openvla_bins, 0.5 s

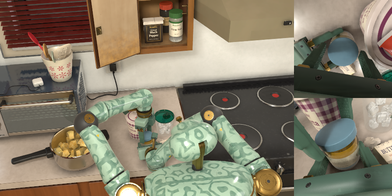R 0 213 1672, -17 -22 96, 98 -16 14, 60. L -6 168 1640, 5 81 58, 39 -55 73, 72. Camera 1175, -4 -81 -59

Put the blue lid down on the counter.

128 128 128 128 128 128 119 128 129 128 128 128 128 119
